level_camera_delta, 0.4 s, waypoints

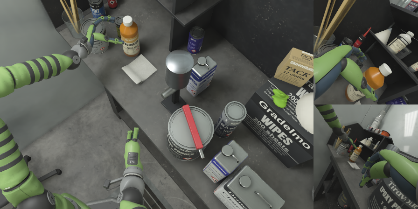R -80 1022 278, 3 82 58, 4 -58 82, 24, tips 15 22 147, 23 61 143, 6 61 143. L -171 1001 767, 88 31 35, 37 0 -93, 112, tips 15 23 143, 23 -104 144, 6 -104 144. Camera 1182, 0 92 39, 100 0 0

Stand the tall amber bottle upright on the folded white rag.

R500500501500500500501t500499500i500501500m500500500 L555520523500500500501t500500500i500501500m500501500
